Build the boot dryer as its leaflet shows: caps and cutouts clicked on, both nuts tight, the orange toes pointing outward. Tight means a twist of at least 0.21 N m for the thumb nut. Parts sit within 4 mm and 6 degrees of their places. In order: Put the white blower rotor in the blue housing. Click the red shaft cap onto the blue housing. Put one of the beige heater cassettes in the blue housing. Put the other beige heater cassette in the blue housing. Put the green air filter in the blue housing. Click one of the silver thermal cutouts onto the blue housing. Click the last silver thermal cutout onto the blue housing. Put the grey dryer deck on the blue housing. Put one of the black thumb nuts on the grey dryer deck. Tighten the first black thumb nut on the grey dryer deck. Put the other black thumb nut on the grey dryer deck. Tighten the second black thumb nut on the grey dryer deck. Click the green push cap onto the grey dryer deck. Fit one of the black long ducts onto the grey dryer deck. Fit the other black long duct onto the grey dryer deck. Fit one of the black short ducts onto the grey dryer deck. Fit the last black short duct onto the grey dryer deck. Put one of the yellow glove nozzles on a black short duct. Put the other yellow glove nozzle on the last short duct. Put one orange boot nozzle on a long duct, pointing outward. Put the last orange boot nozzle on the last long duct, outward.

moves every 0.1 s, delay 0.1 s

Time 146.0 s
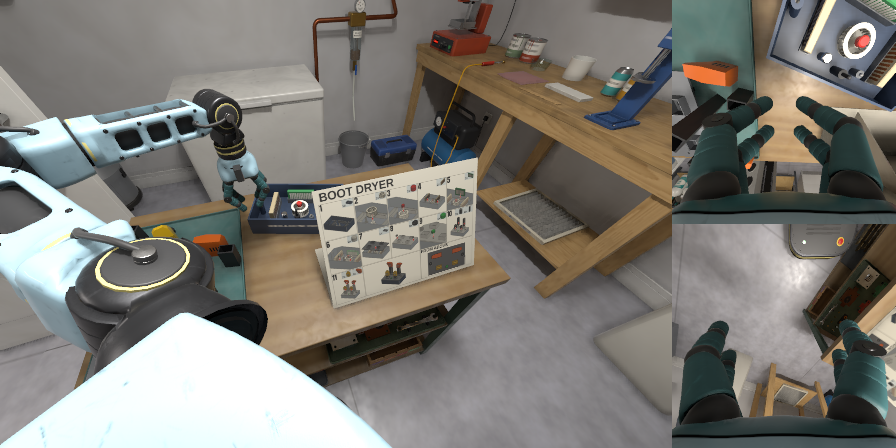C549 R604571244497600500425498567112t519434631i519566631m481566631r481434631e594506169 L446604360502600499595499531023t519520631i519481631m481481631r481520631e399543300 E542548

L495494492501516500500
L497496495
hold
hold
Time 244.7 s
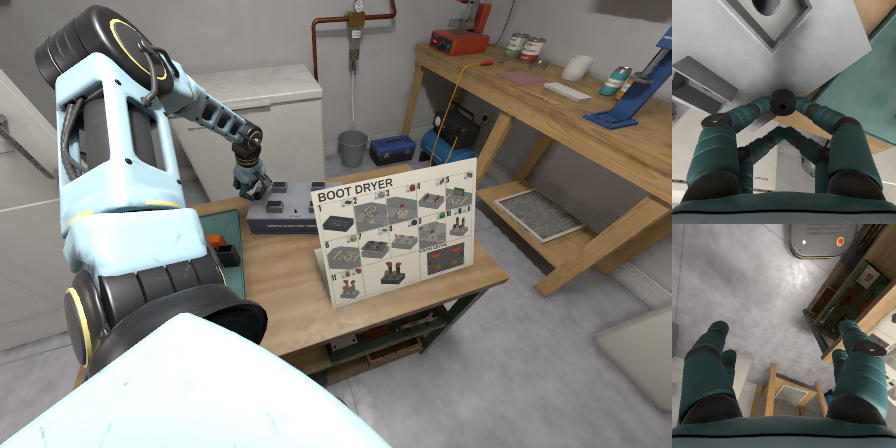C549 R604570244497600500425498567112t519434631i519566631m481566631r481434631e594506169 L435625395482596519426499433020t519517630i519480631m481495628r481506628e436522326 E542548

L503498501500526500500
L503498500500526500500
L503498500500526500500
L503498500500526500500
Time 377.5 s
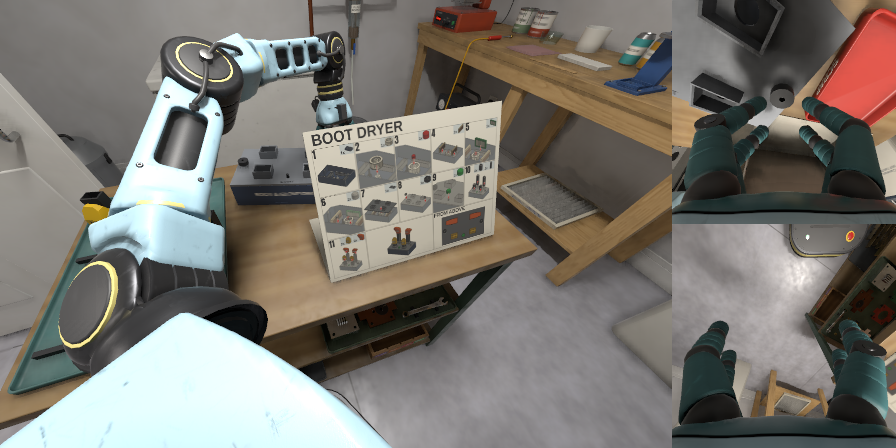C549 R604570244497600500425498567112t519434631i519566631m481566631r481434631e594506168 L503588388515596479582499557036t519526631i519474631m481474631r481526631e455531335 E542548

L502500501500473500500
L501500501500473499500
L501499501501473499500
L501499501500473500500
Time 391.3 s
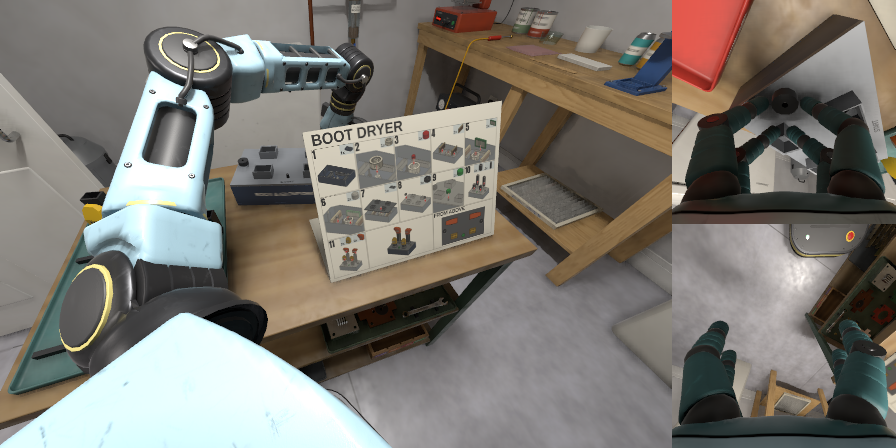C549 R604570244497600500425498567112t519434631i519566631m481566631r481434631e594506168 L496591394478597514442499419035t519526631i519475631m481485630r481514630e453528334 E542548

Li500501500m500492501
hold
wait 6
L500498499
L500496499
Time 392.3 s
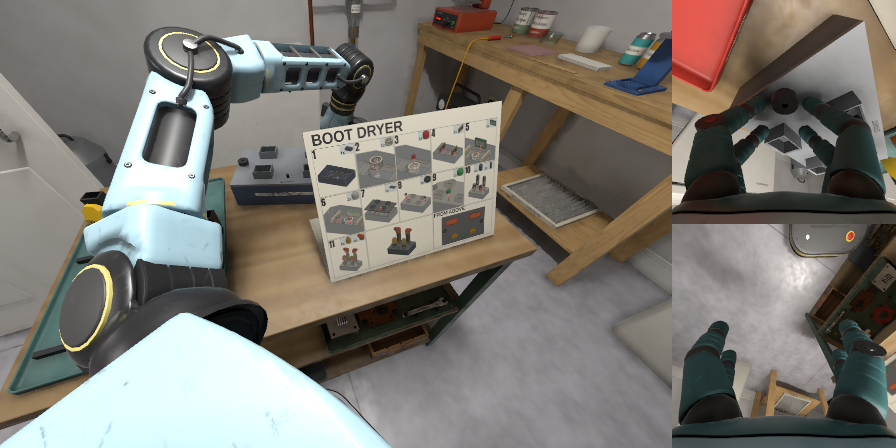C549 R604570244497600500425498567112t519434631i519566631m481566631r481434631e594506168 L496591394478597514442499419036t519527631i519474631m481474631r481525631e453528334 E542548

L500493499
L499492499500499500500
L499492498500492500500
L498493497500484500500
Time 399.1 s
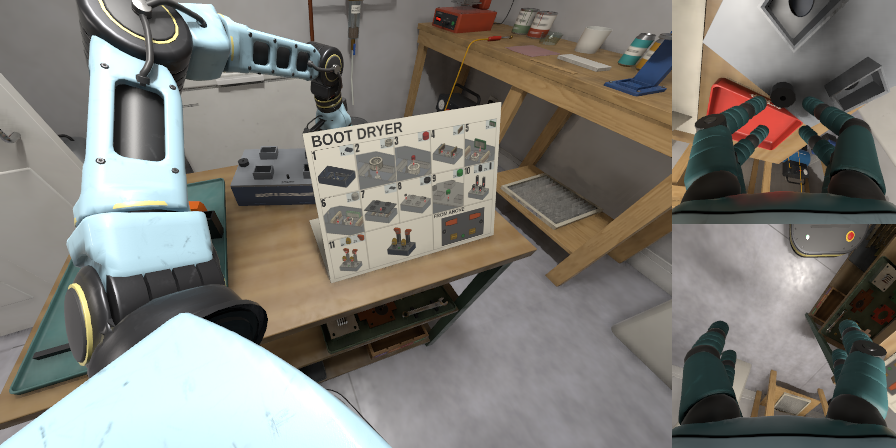C549 R604570244497600500425498567112t519434631i519566631m481566631r481434631e594506168 L503589396517597520424499565036t519527631i519474631m481474631r481525631e446517327 E542548

L496505500500473500500e505500501
L496506500500474500500e506501501
L496506500501474500500e505502502
L497505500501473500500e506502503
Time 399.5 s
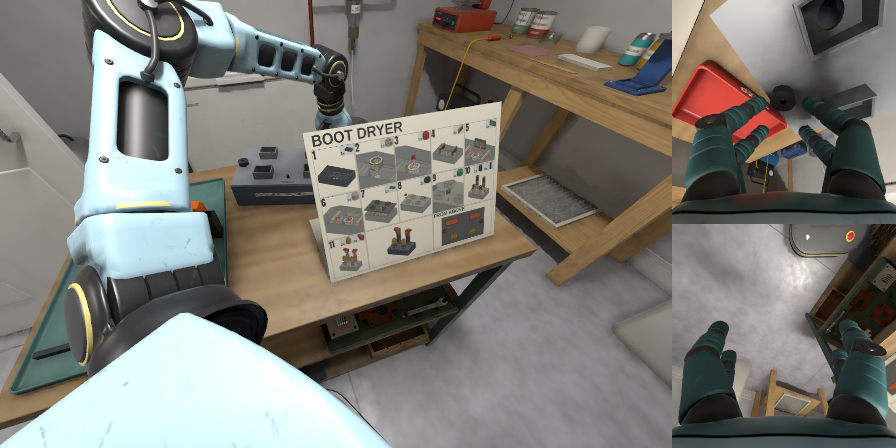C549 R604570244497600500425498567112t519434631i519566631m481566631r481434631e594506168 L502590396510597524409499541036t519527631i519474631m481474631r481525631e448516327 E542548

L497503499500473500500e504505504
L497502499500474500500e505504503
L497501499500481500500
L498500499
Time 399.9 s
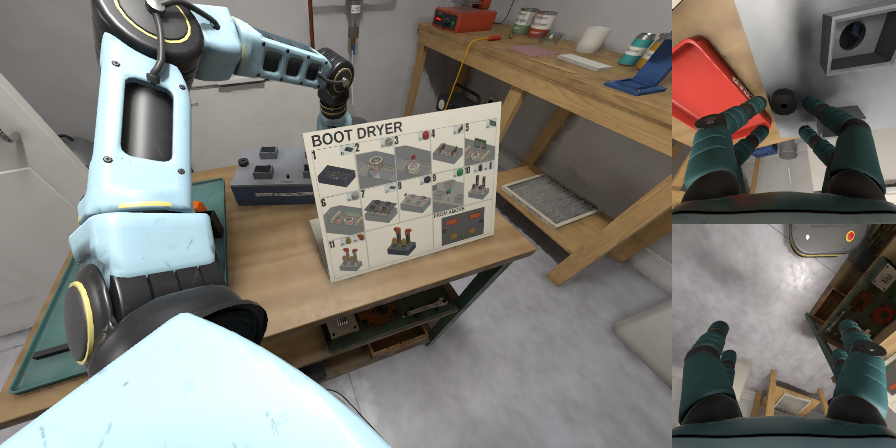C549 R604570244497600500425498567112t519434631i519566631m481566631r481434631e594506168 L501592396503597526401499513036t519527631i519474631m481474631r481525631e449517328 E542548

hold
hold
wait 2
L499500499t500498499i500504499m500504499r500496499
Lt500492498i500513497m500513497r500488497
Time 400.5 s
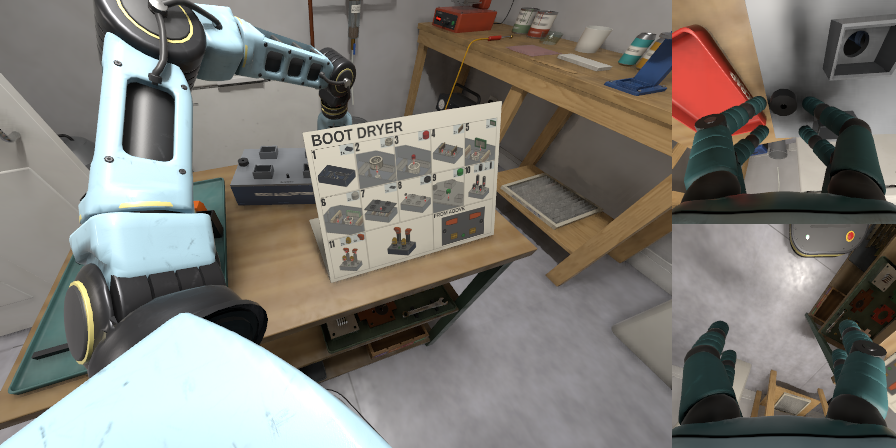C549 R604570244497600500425498567112t519434631i519566631m481566631r481434631e594506168 L500592396501596526400499507036t519527631i519474631m481474631r481525631e449517328 E542548

Lt500496500i500505500m500505500r500496500
Lt500497501i500503501m500503501r500497501
Lt500498501i500497501m500502501r500499502
Lt500496501m500503501r500497501
Lt500496500m500505500r500496500
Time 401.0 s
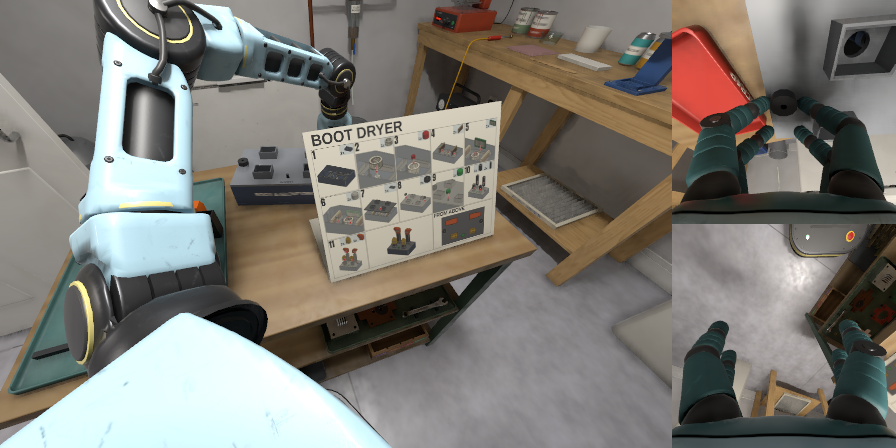C549 R604570244497600500425498567112t519434631i519566631m481566631r481434631e594506168 L500592396501596526400499507026t519521631i519479631m481481631r481519631e449517328 E542548

Lt500495500m500505500r500495500
Lt500501500m500505500r500495500
Lm500505500r500495500
Lt500498499i500502499m500502499r500499499
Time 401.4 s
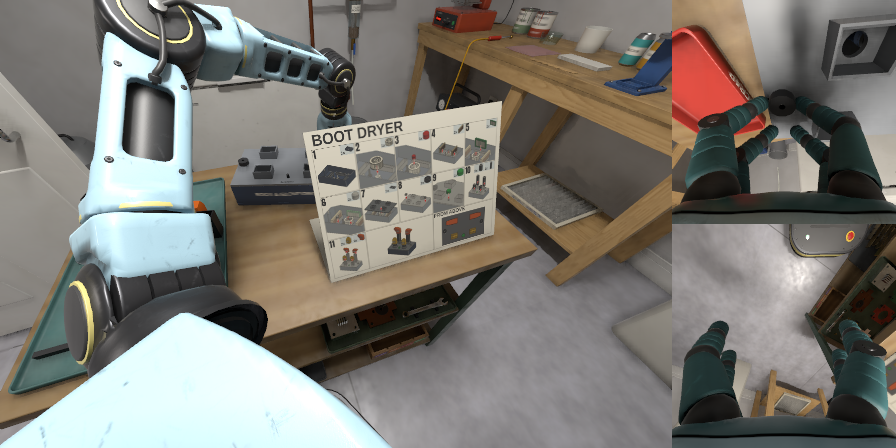C549 R604570244497600500425498567112t519434631i519566631m481566631r481434631e594506168 L500592396501597526400499507025t519518631i519476631m481487631r481514631e449517328 E542548

Lt500489496i500515495m500512494r500488494
Lt500481493i500526490m500522488r500478488
Lt500478490i500531486m500526484r500473484
Lm500521487r500479487
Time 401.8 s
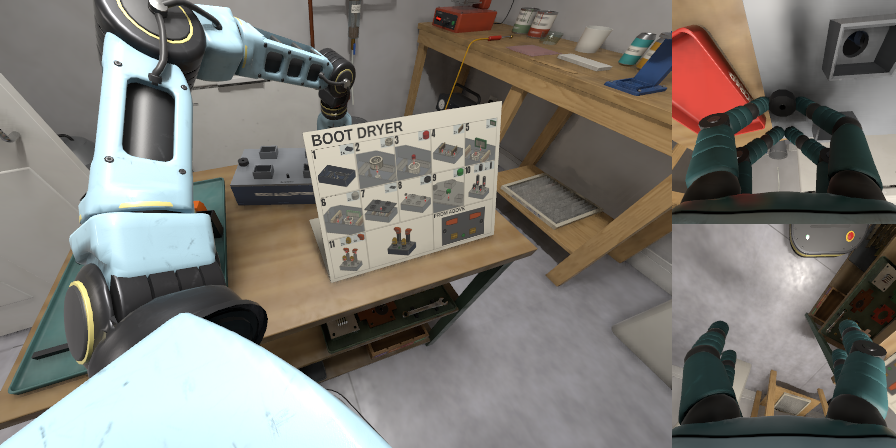C549 R604570244497600500425498567112t519434631i519566631m481566631r481434631e594506168 L500592396501597526400499507022t519517631i519479630m481495628r481506628e449517328 E542548

hold
L500499499500501500500
L501499499500508500500
L502499499500516500500
L503499499500522500500
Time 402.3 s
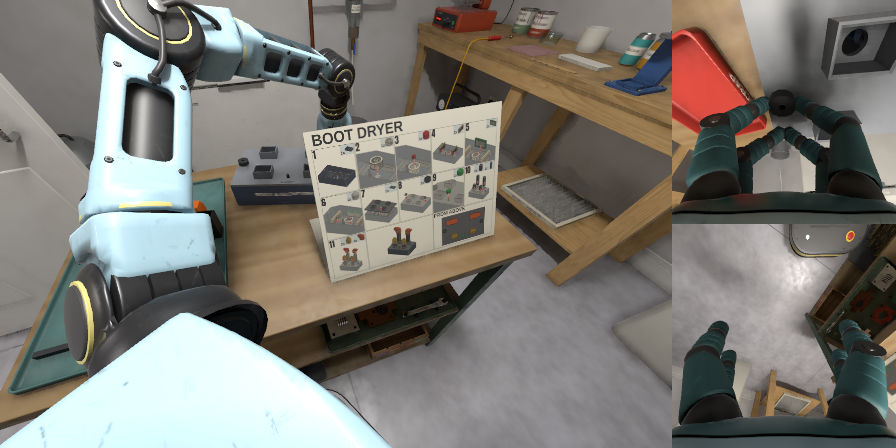C549 R604570244497600500425498567112t519434631i519566631m481566631r481434631e594506168 L500592396502597526401499511021t519516630i519480630m481495628r481506627e449517328 E542548

L503499499500526500500
L503499498500527500500
L502498498500527500500
L502498497500527500500
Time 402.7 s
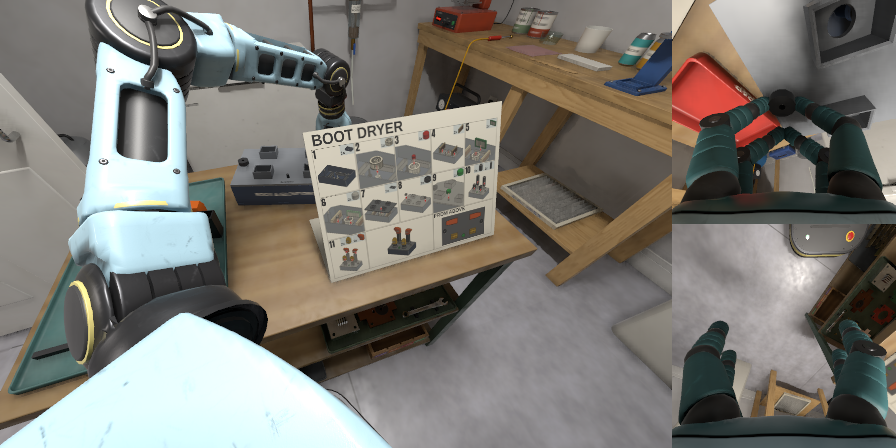C549 R604570244497600500425498567112t519434631i519566631m481566631r481434631e594506168 L501592396509597524407499537020t519516630i519479630m481495628r481506627e446519328 E542548

L502498497500527500500
L502498497500527500500
L502498497501527500500
L502499497501527500500
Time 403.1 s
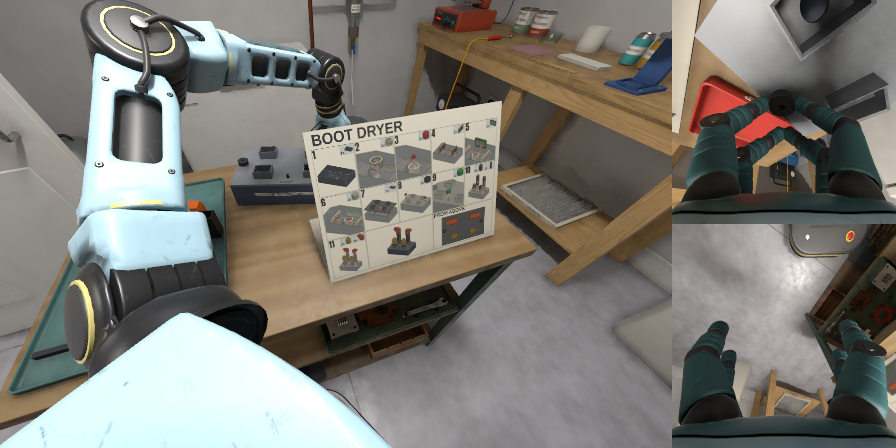C549 R604570244497600500425498567112t519434631i519566631m481566631r481434631e594506168 L503592396515597521422499562021t519516630i519479630m481495628r481506627e443522329 E542548

L502499496500527500500
L501499496500527500500
L501499496500526500500
L501499496500527500500
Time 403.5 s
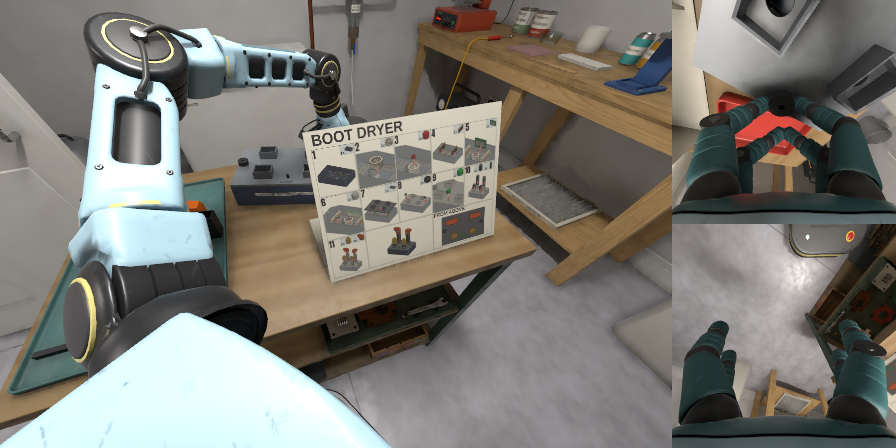C549 R604570244497600500425498567112t519434631i519566631m481566631r481434631e594506168 L504592395521597516443499582021t519516630i519479631m481495628r481506627e441525330 E542548

L501499496500527500500i500531485
L500499496500527500500
L500498496500527500500
L500498495500527500500
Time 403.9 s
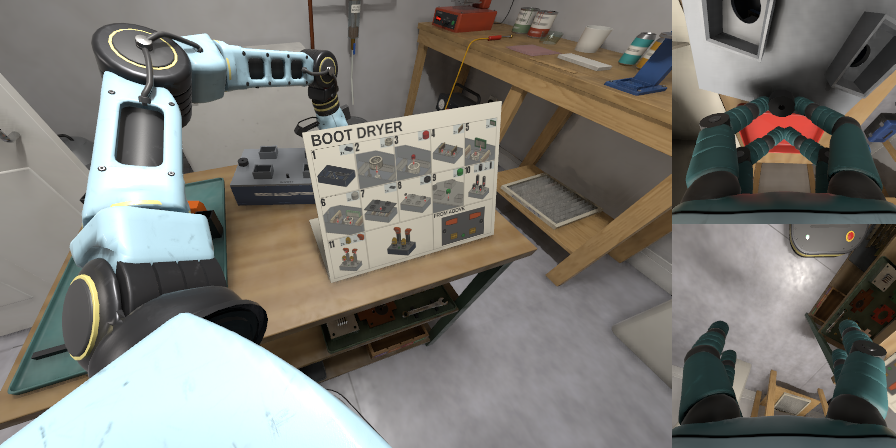C549 R604570244497600500425498567112t519434631i519566631m481566631r481434631e594506168 L504592394525597509469499595021t519516630i519479630m481495628r481506627e441527331 E542548

L500498495500527500500
L499498495500527500500
L499498495501527500500
L498499495501527500500
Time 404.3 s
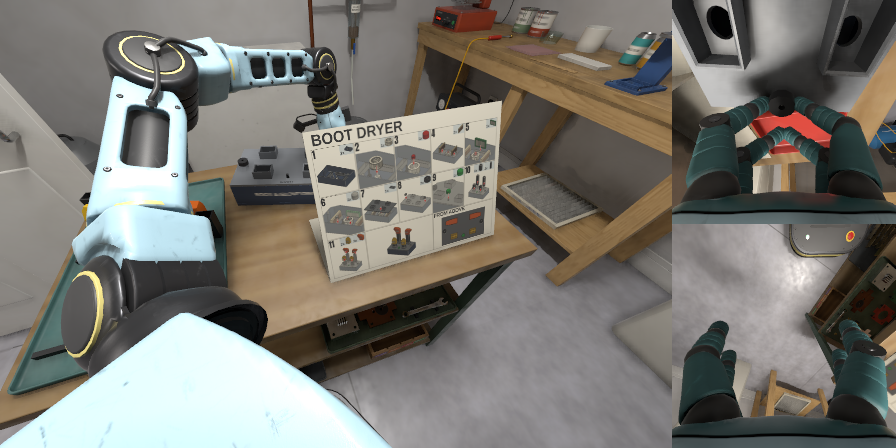C549 R604570244497600500425498567112t519434631i519566631m481566631r481434631e594506168 L505592392526596501498500600021t519516630i519479630m481495628r481506627e442529332 E542548

L498499495501527500500
L498499495500526500500e508508505
L498498495500527500500
L497499496500527500500
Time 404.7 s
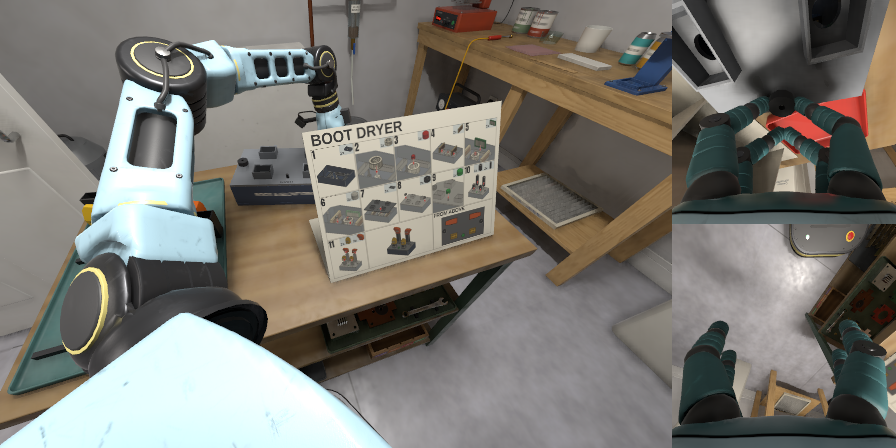C549 R604570244497600500425498567112t519434631i519566631m481566631r481434631e594506168 L505592391526596494527499596020t519516630i519479630m481495628r481506627e444530333 E542548

L497499496500527500500e515500503
L497499496500526500500
L497499496500526501500
L496499496501527501500
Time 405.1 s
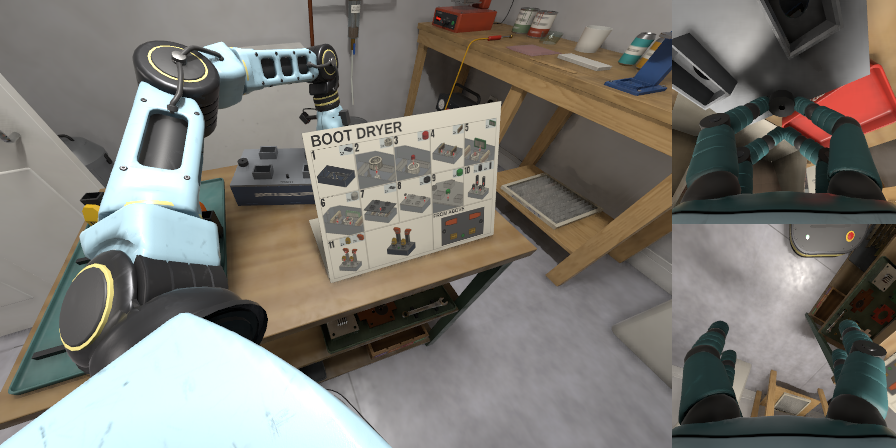C549 R604570244497600500425498567112t519434631i519566631m481566631r481434631e594506168 L504592390523596486553499585020t519516630i519479630m481495628r481506627e447531334 E542548

L496499497501527501500
L496499497501527500500
L496498497500527500500
L496499497500527500500
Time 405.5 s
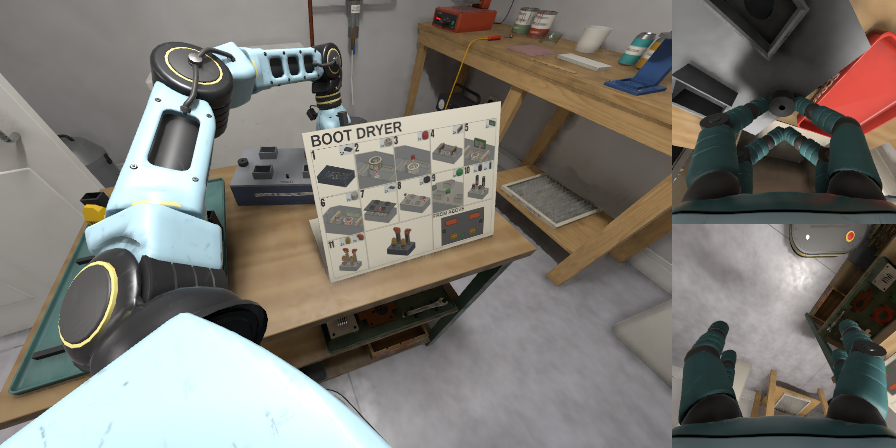C549 R604570244497600500425498567112t519434631i519566631m481566631r481434631e594506168 L503592389518596481576499565020t519516630i519479630m481495628r481506627e451532335 E542548

L495499498500527500500
L495499498501526501500
L495498498501526501500
L495498499501526501500
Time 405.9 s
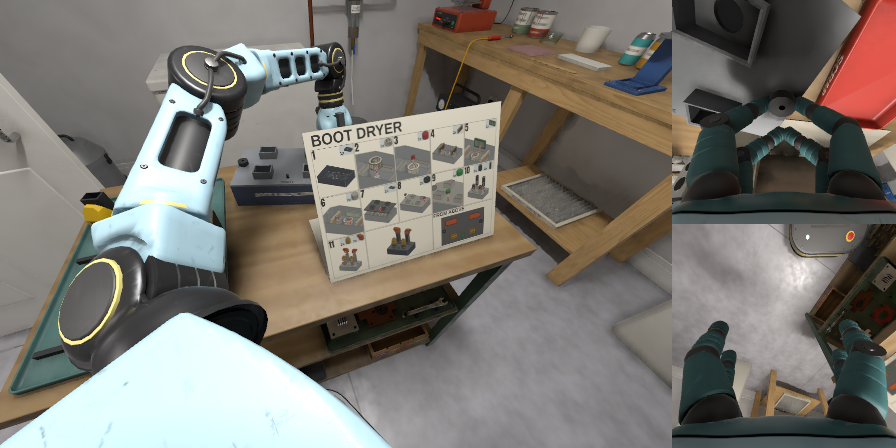C549 R604570244497600500425498567112t519434631i519566631m481566631r481434631e594506168 L502592388512596476591499541020t519516630i519479630m481495628r481506627e455533336 E542548

L495498499500527500500
L495499499500527500500
L495499499500527500500
L495499499501527500500
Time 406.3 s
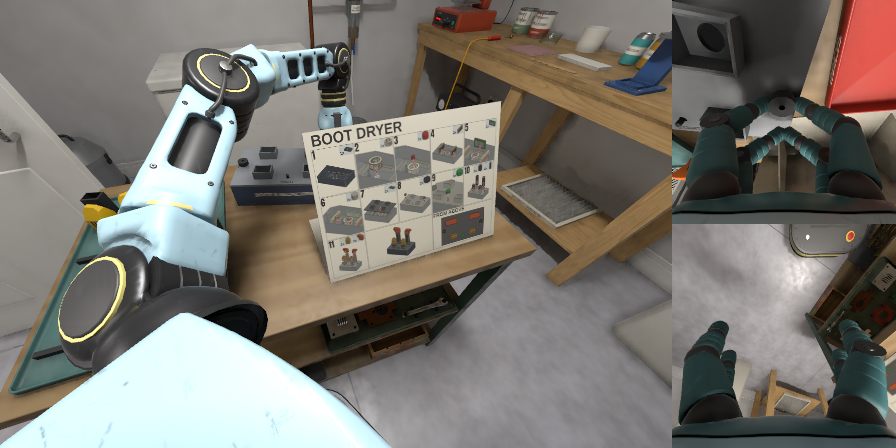C549 R604570244497600500425498567112t519434631i519566631m481566631r481434631e594506168 L501592387505596473599499513020t519516630i519479630m481495628r481506627e459534336 E542548

L495499500501527501500
L495499500501527501500
L495499501501527501500
L495499501501526500500
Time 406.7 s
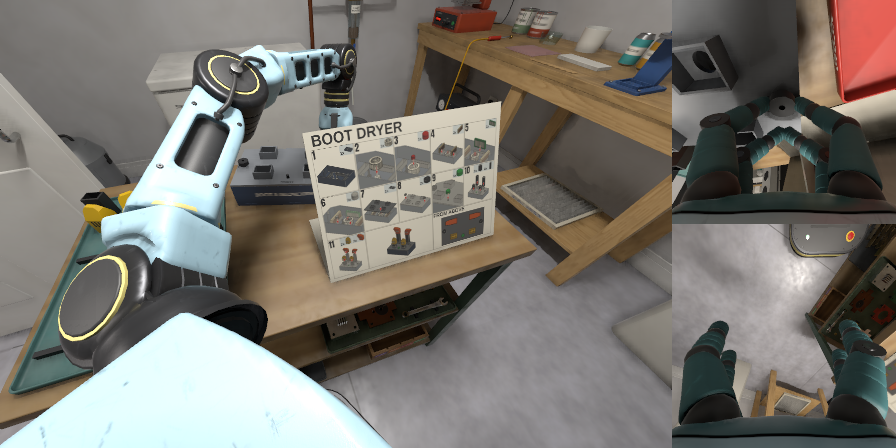C549 R604570244497600500425498567112t519434631i519566631m481566631r481434631e594506168 L500592387497596473599499484020t519516630i519479630m481495628r481506627e462534336 E542548

L495498501501526500500
L495498501500526500500
L495498501500527500500
L496498502501527500500
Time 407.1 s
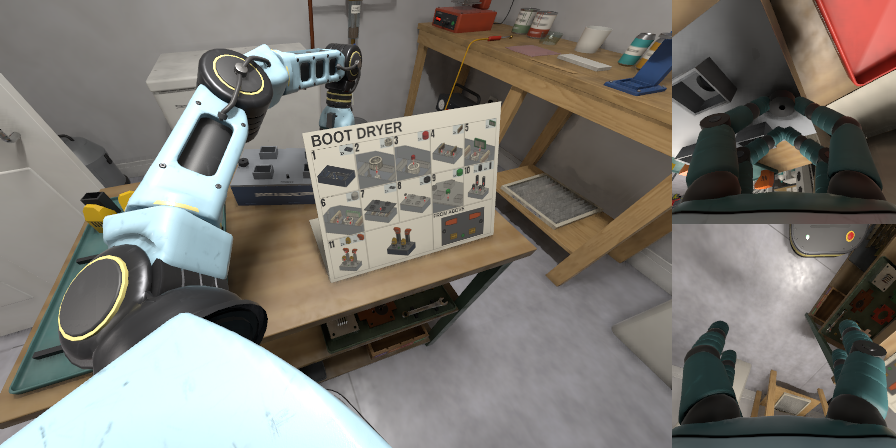C549 R604570244497600500425498567112t519434631i519566631m481566631r481434631e594506168 L499592387490596475590498456020t519516630i519480630m481495628r481506627e464534336 E542548

L496498502501527500500
L496498502501527500500
L496498503501527500500
L496498503501527500500t500480492i500531484r500479487
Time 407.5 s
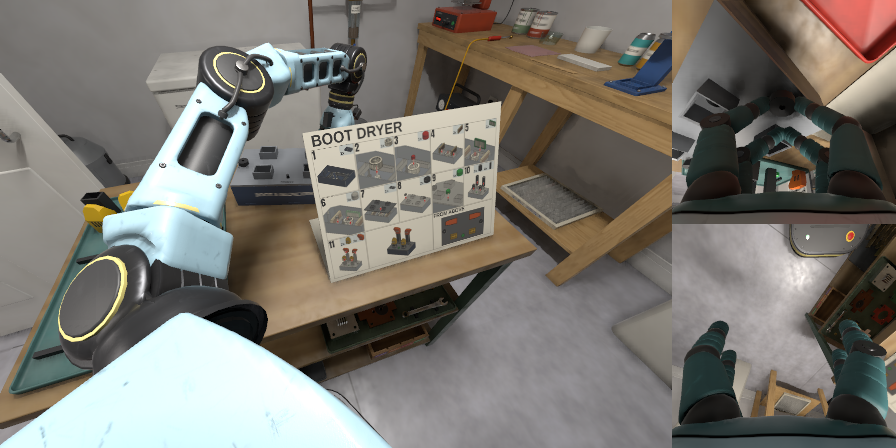C549 R604570244497600500425498567112t519434631i519566631m481566631r481434631e594506168 L497592388483596479573498432020t519516630i519480630m481495628r481506627e464533336 E542548

L497498503501526500500
L497498504501526500500
L497499504501526500500
L498499504501527500500
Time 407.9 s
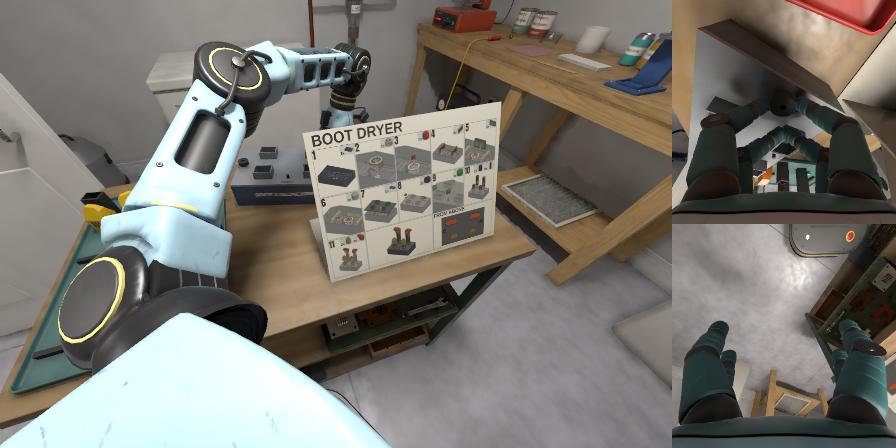C549 R604570244497600500425498567112t519434631i519566631m481566631r481434631e594506168 L496592389478596485551498414021t519517631i519481630m481495628r481506627e464532335 E542548

L498499503501527500500e495499500
L498498503501527500500e494499500
L498498504501527500500e493499500
L499498504501527500500
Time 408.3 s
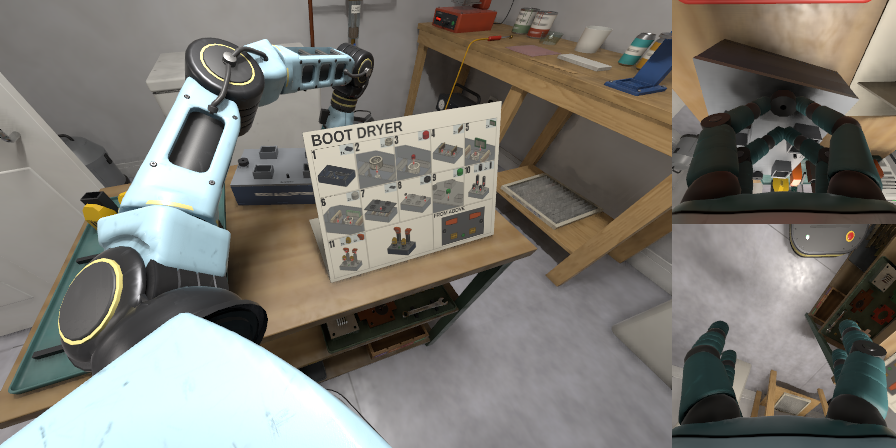C549 R604570244497600500425498567112t519434631i519566631m481566631r481434631e594506169 L496592390475597492524498403020t519517631i519481630m481495628r481506627e462531335 E542548

L499498504501527500500
L500498504501526500500
L500498504501526500500i500529485
L500499504501526500500
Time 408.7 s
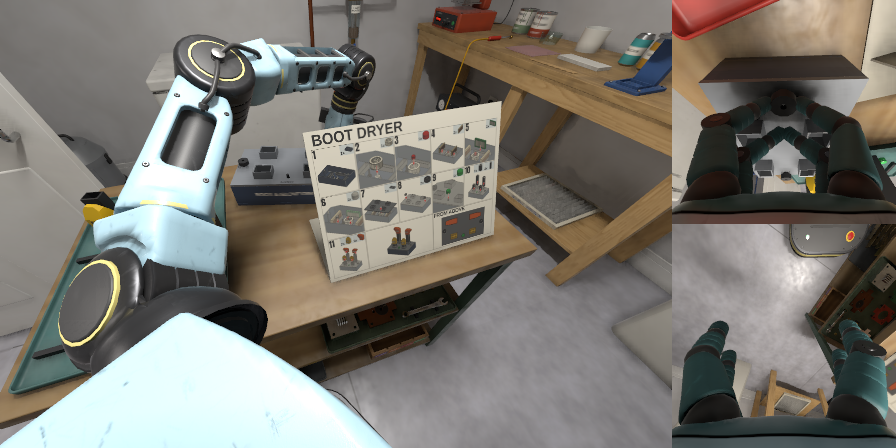C549 R604570244497600500425498567112t519434631i519566631m481566631r481434631e594506169 L496592392474597500495498400020t519518631i519481630m481495628r481506627e460530335 E542548

L500499504501527500500
L500499503501527500500
L501498503501527500500
L501498503500527500500
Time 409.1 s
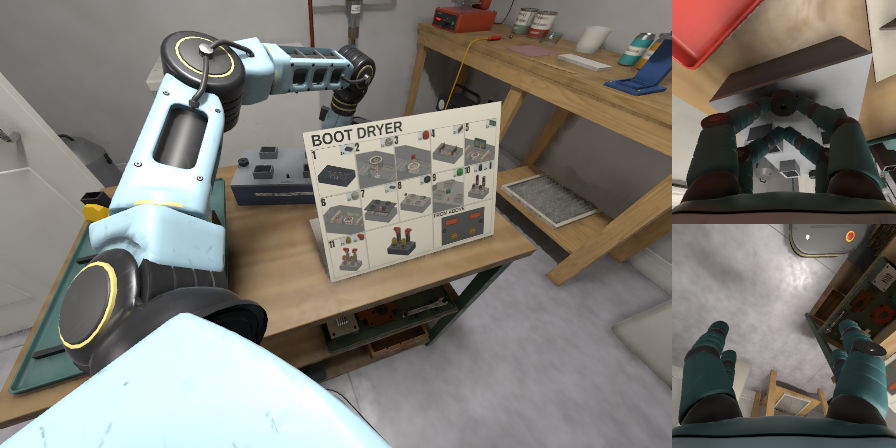C549 R604570244497600500425498567112t519434631i519566631m481566631r481434631e594506169 L496592393475596508466499406020t519518631i519481630m481495628r481506627e457529335 E542548

L501499503500525500500
L501499502500519499500
hold
hold
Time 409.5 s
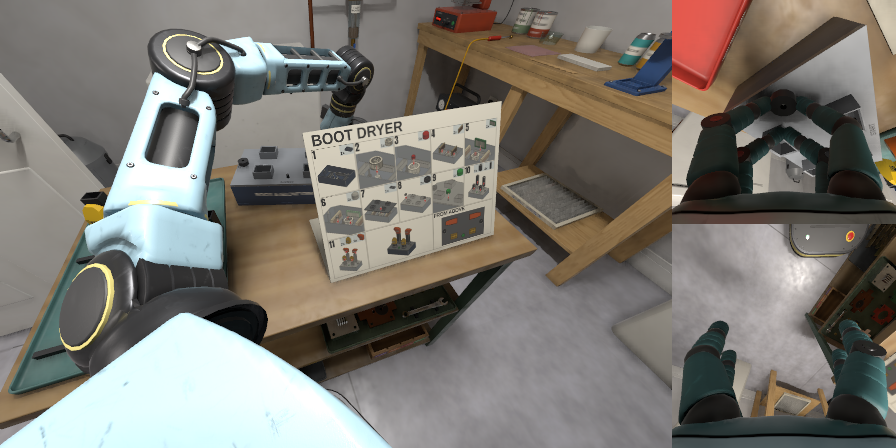C549 R604570244497600500425498567112t519434631i519566631m481566631r481434631e594506169 L496592394477597513443498418020t519518631i519481630m481495628r481506627e454529334 E542548

L500498500501501500500
hold
hold
Lt500483494i500522490m500516491r500484491
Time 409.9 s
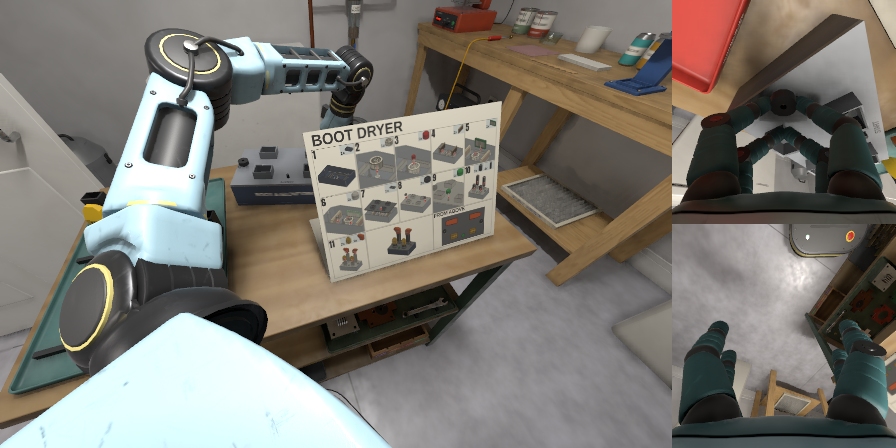C549 R604570244497600500425498567112t519434631i519566631m481566631r481434631e594506168 L496592394478596514441498419020t519518631i519481630m481495628r481506627e453529334 E542548

Lt500494498i500508497m500506497r500494497
Lt500501500i500499500m500499500r500501500
Lt500503500i500497500m500497500r500503500
Lt500505500i500495500m500495500r500505500
L500499500t500508500i500490501m500485502r500514502
Lt500508500i500493501m500484503r500515503
Lt500503500i500499501m500486503r500513503
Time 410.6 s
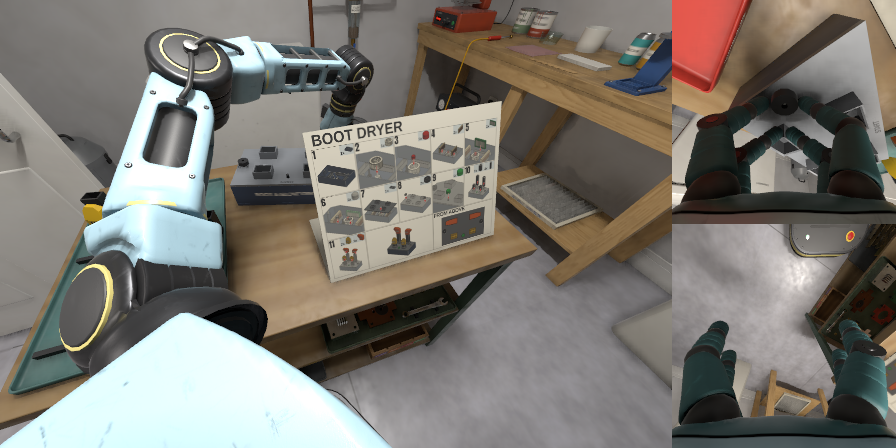C549 R604570244497600500425498567112t519434631i519566631m481566631r481434631e594506168 L496592394478596515442499419032t519524631i519476630m481489628r481511628e453528334 E542548

Li500502500m500491501r500508501
Lr500505501
hold
hold
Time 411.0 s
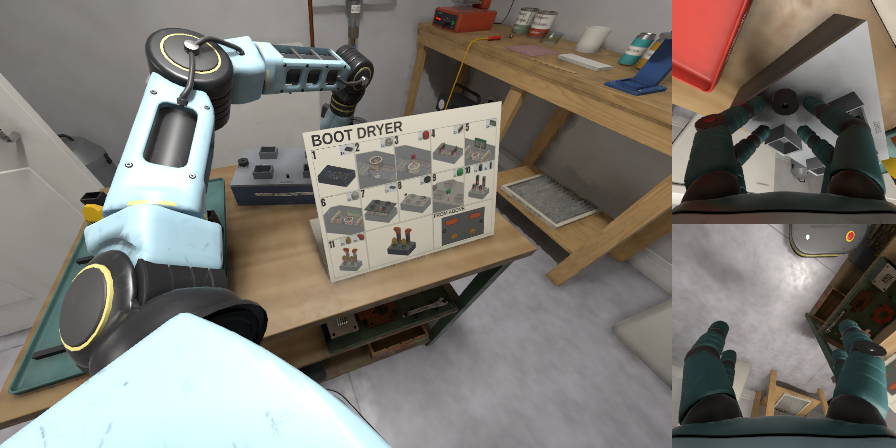C549 R604570244497600500425498567112t519434631i519566631m481566631r481434631e594506168 L496592394478596515442499419037t519527631i519474631m481475631r481525631e453528334 E542548

Lr500501500
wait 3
L499497499
L499495499
L499492499
L499491498500499500500
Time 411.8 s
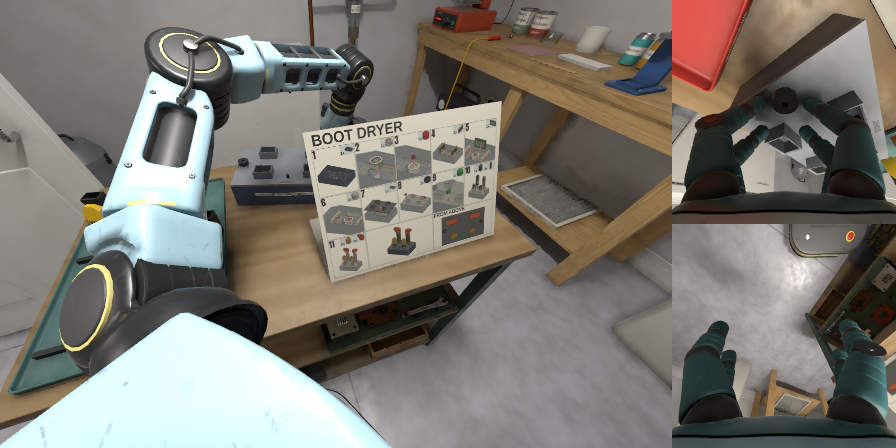C549 R604570244497600500425498567112t519434631i519566631m481566631r481434631e594506168 L496591394478596515442499419037t519527631i519474631m481474631r481526631e453528334 E542548

L499491498500492500500
L499492497500484500500e507502501
L499494497500477500500
L499497496500474500500
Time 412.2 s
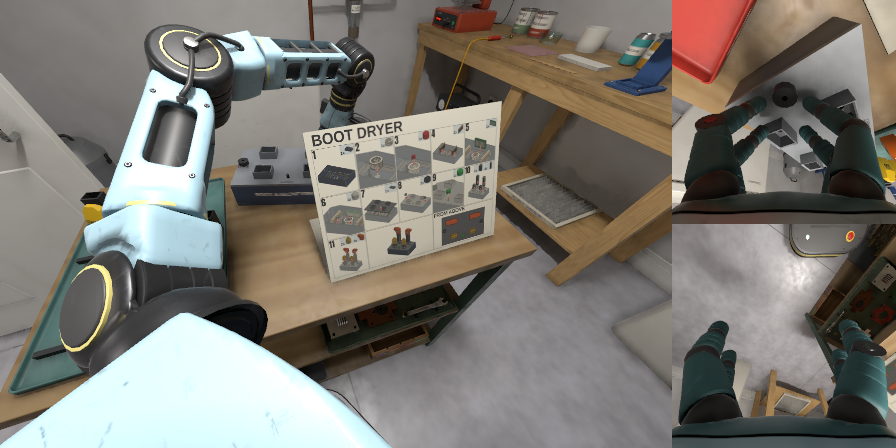C549 R604570244497600500425498567112t519434631i519566631m481566631r481434631e594506168 L496589394477596512450499414037t519527631i519474631m481474631r481526631e454528334 E542548

L499499496500473500500
L499499496500473500500
L499499495500473500500
L499499495500473500500
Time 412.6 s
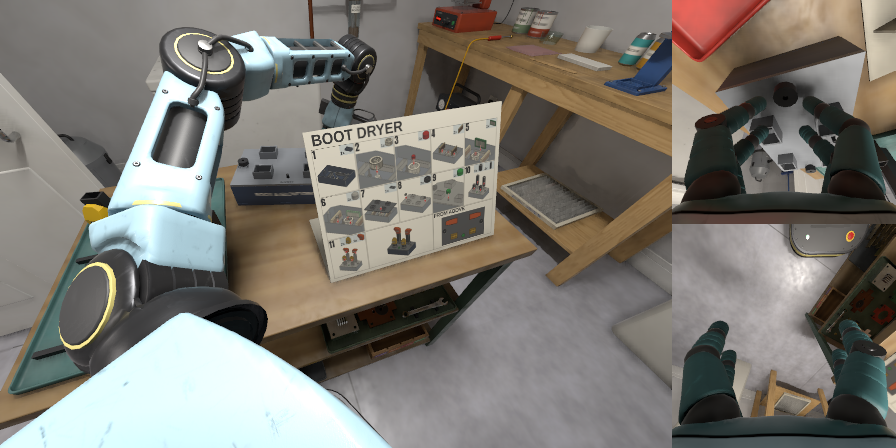C549 R604570244497600500425498567112t519434631i519566631m481566631r481434631e594506168 L496588393474596505477499403037t519527631i519474631m481474631r481526631e457528334 E542548

L499499496501473500500
L499499496500473500500
L500499496500474500500
L500499495500474500500
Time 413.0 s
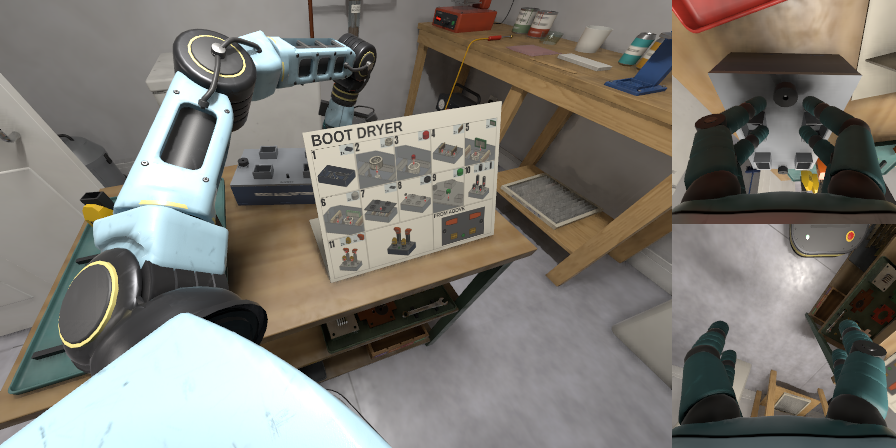C549 R604570244497600500425498567112t519434631i519566631m481566631r481434631e594506168 L496588392474597497506499400037t519527631i519474631m481474631r481526631e460529334 E542548

L501499495500474500500
L500499495501473500500
L500499495500473500500
L501500496500473500500
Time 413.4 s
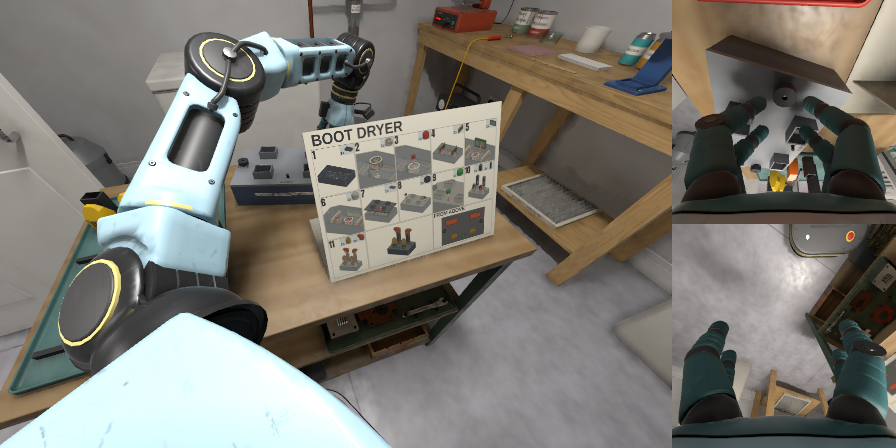C549 R604570244497600500425498567112t519434631i519566631m481566631r481434631e594506168 L496588390476597490534499406037t519527631i519474631m481474631r481526631e463530334 E542548

L501499496500473500500
L502499496500473500500
L501499497500473500500
L501499497500473500500
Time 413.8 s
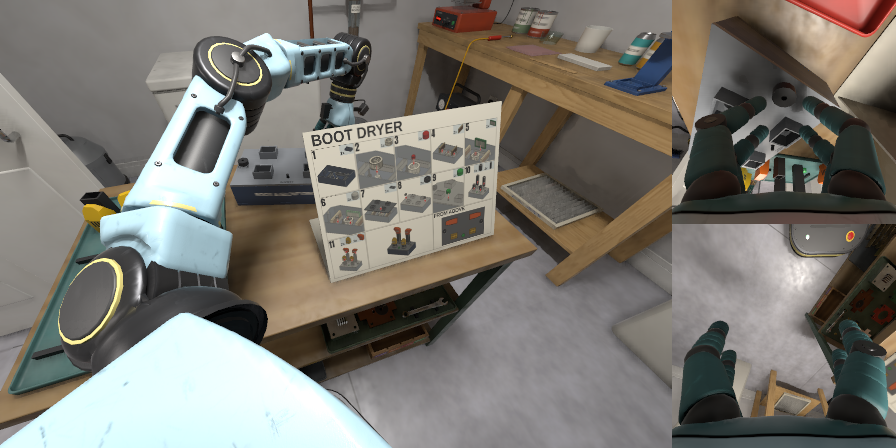C549 R604570244497600500425498567112t519434631i519566631m481566631r481434631e594506168 L497588389480596483560499420037t519527631i519474631m481474631r481526631e464531335 E542548

L501500497500474500500
L502499497500474500500
L502499497500473500500
L503499497500473500500e499506502
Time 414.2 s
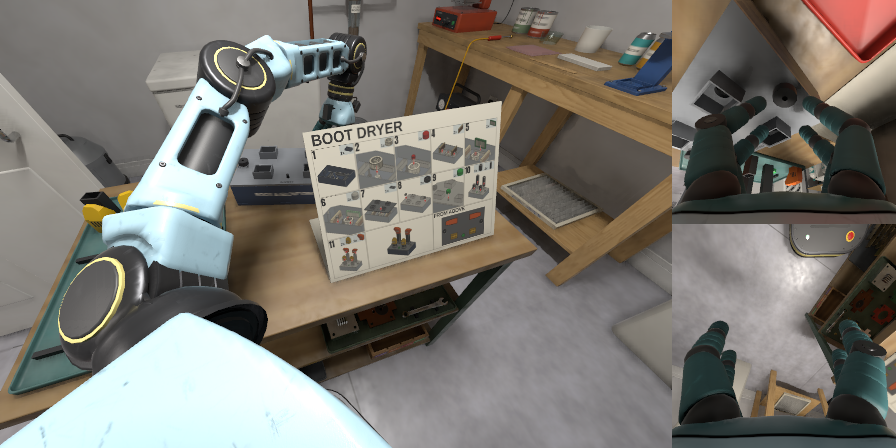C549 R604570244497600500425498567112t519434631i519566631m481566631r481434631e594506168 L498588388485596478580499440037t519527631i519474631m481474631r481526631e465532335 E542548

L503499497500473500500
L503499498500473500500
L502499498500473500500
L502499498500473500500
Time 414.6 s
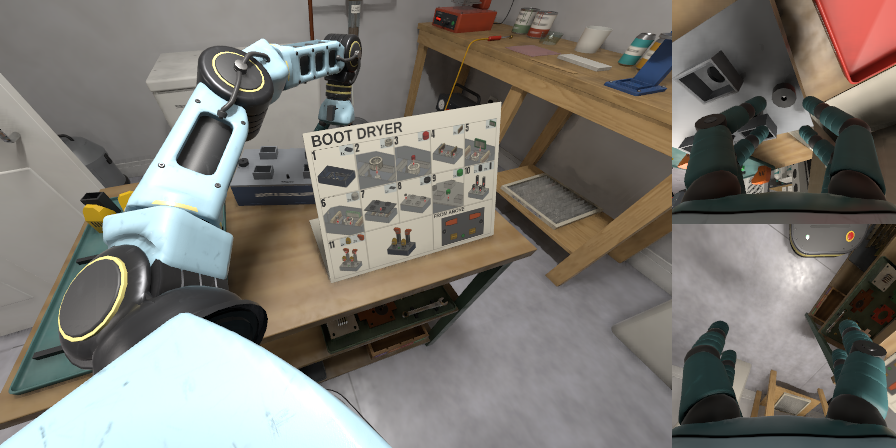C549 R604570244497600500425498567112t519434631i519566631m481566631r481434631e594506168 L499588388492596475594499466037t519527631i519474631m481474631r481526631e465533335 E542548

L502499498500473500500
L502500499500474500500
L502500499500474500500
L503500499500473500500
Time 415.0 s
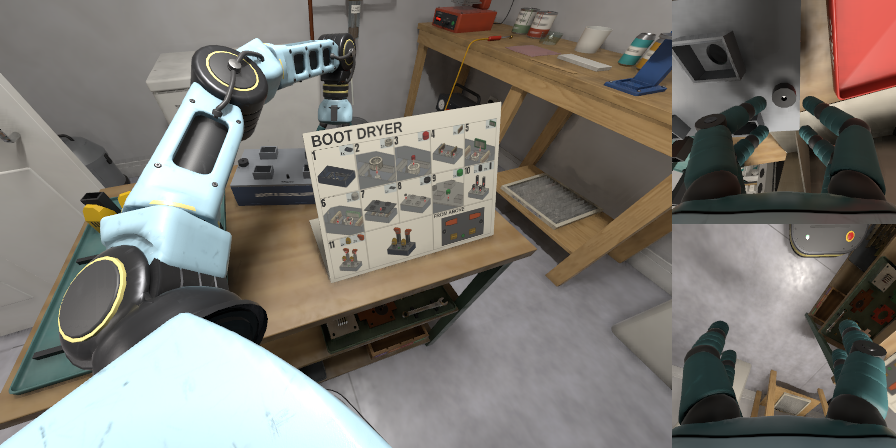C549 R604570244497600500425498567112t519434631i519566631m481566631r481434631e594506168 L500588388500596473600499495037t519527631i519474631m481474631r481526631e463533336 E542548

L503500499500473500500
L503499499500473500500
L503499500500473500500
L502499500500473500500
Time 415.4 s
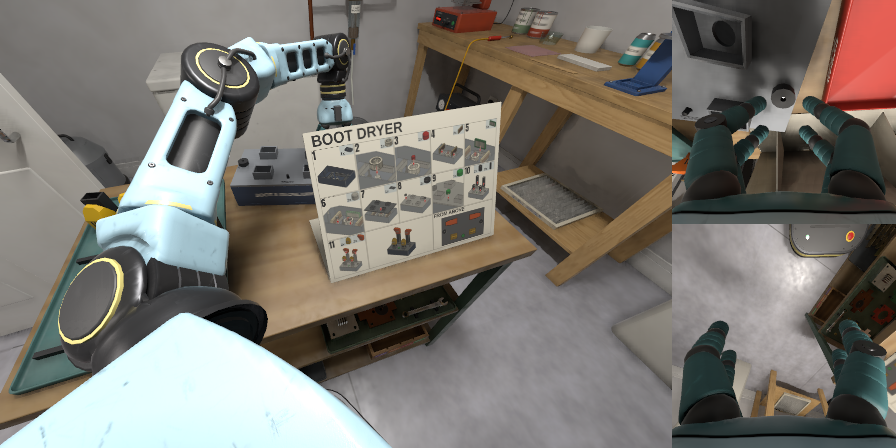C549 R604570244497600500425498567112t519434631i519566631m481566631r481434631e594506168 L501588388507596474597499524037t519527631i519474631m481474631r481526631e460532335 E542548

L502499501500473500500
L502499501501473500500
L502499500500474500500
L502499500500473500500
